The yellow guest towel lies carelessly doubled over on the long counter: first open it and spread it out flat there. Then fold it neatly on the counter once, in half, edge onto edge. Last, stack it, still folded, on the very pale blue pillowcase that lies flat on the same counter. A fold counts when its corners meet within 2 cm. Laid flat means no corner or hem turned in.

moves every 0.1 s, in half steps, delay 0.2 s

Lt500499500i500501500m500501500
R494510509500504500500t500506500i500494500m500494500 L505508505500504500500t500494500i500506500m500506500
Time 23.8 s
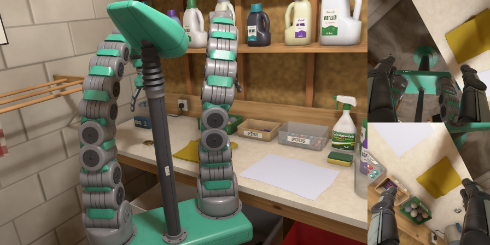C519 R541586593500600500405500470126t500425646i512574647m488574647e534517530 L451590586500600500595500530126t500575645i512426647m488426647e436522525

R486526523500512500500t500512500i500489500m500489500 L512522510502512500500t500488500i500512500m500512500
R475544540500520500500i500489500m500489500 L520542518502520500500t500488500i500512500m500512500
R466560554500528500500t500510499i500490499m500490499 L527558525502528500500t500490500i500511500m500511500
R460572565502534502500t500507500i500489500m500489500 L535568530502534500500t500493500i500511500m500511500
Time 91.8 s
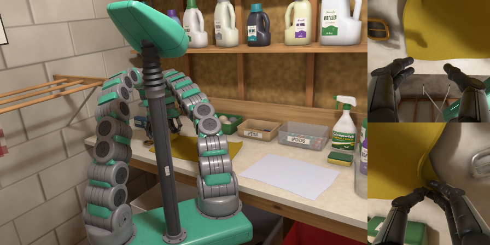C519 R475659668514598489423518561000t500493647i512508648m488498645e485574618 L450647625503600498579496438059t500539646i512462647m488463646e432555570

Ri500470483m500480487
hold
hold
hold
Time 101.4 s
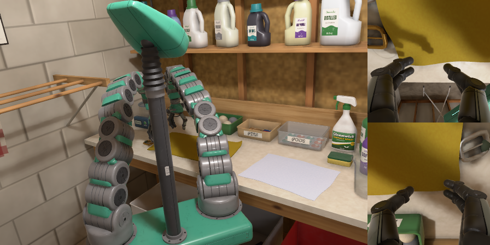C519 R482652673501600500421501562059t500461645i512537646m488538646e494565613 L456651627501600499578499438060t500539646i512462647m488462646e438558572

R584496442 L588498450500500502500e553490469
R581500445e540470455 L584502452e550496474
R579500447e539474460 L582502453
R565502458e533482471 L566502462
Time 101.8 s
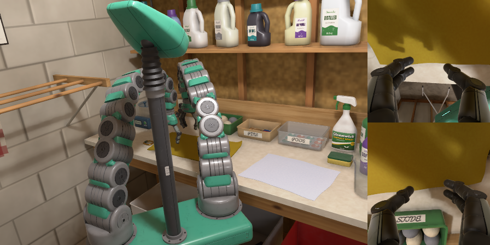C519 R500650660498600502421498562059t500461645i512537646m488538646e505554601 L475650616498600501578502438060t500539646i512462647m488462646e451554564

R545500471e525488481 L547502472
R525500483e513494491 L525500485
R507500496e504500497 L509500494
R500500502500500500500e498502502 L502500500
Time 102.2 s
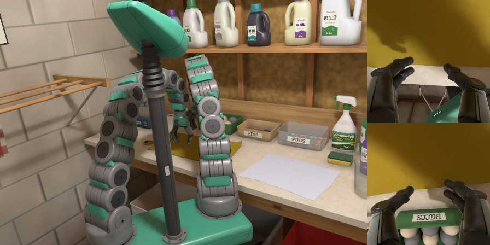C519 R511650653499600501422498562059t500461645i512537646m488538646e511551596 L486650610498600501578502438060t500539646i512462647m488462646e458554560

hold
hold
R522500487504500499500
R545502471510500500500
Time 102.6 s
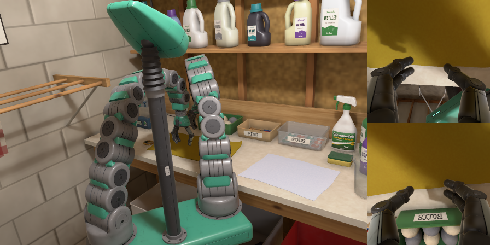C519 R511650653499600501422498562059t500461645i512537646m488538646e511551596 L486650610498600501578502438060t500539646i512462647m488462646e458554560

R567502458514500499500
R583502449516500499500
R593506445516500499500
R595508446516500499500
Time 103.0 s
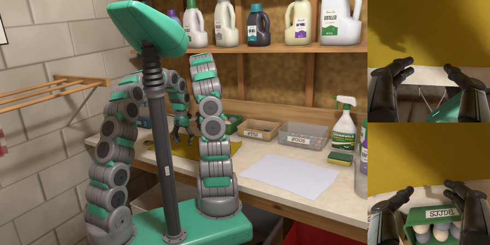C519 R525651645499599511421492561059t500461645i512537646m488538646e520546585 L486650610499600501578502438060t500539646i512462647m488462646e458554560

R593514453512500498500
R586520462507500496500
R568526474505500497500
R546534485
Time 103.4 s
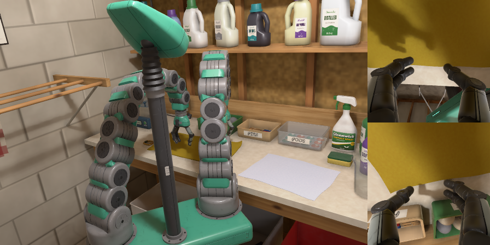C519 R545654635499598521421486560059t500461645i512537646m488538646e536545573 L486650610499600501578502438060t500539646i512462647m488462646e458554560

R525536493
R516532499
R511522502
R509512502
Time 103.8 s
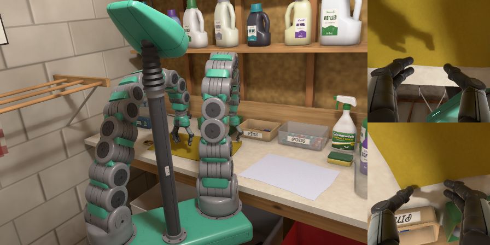C519 R552662633500597522421486560059t500461645i512537646m488538646e542549574 L486650610498600501578502438060t500539646i512462647m488462646e458554560

R504488501
R496464501
R475454507498502500500
R453456518494500501500
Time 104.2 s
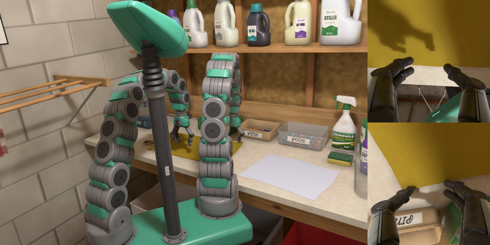C519 R553660633500597522421486560059t500461645i512537646m488538646e543548573 L486650610498600501578502438060t500539646i512462647m488462646e458554560

R429468531490500502500
R411480544486500501500
R404486552486500501500
R402492552486500501500
